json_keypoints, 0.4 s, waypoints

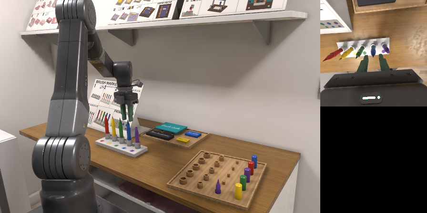R 522 234 159, 0 0 -100, 0 -100 0, 31. Base. Camera -267 -615 529, 74 61 -27, 63 -78 -4
{"arm": {"points": [521.7, 233.3, 279.2, 521.6, 259.2, 159.3, 521.8, 207.9, 159.2]}, "base": [0.0, 0.0, 0.000]}

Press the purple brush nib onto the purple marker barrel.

{"arm": {"points": [516.4, 216.4, 309.2, 516.3, 242.0, 189.2, 516.3, 190.7, 189.2]}, "base": [0.3, 0.0, 0.000]}
